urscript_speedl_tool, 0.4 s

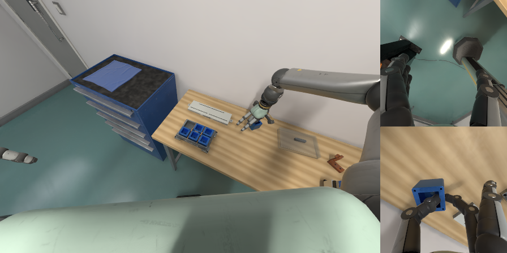R 379 624 455, 0 100 0, -94 0 -35, 3, tips 0 -13 144, 23 84 143, 0 7 146, -23 86 141. L -487 312 107, 0 100 0, 100 0 7, 126, tips 0 76 145, 23 -74 147, 0 -74 147, -23 -74 147. Base. Camera 719, 0 83 56, 100 0 0

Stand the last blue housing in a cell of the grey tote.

speedl(in_tool([-0.085, 0.186, -0.080, 0.01, 0.00, 0.46]), a=5) # right
rq_move(255) # right
set_thumb([0.000, 0.000, 0.000]) # right
set_index([0.000, -0.002, 0.001]) # right
set_middle([0.000, 0.000, 0.000]) # right
set_ring([0.000, -0.018, 0.008]) # right
speedl(in_tool([0.000, -0.001, 0.000, 0.00, 0.00, 0.00]), a=5) # left
rq_move(0) # left
set_thumb([0.000, 0.000, 0.000]) # left
set_index([0.000, 0.000, 0.000]) # left
set_middle([0.000, 0.000, 0.000]) # left
set_ring([0.000, 0.000, 0.000]) # left
set_base([0.000, 0.000, 0.000])
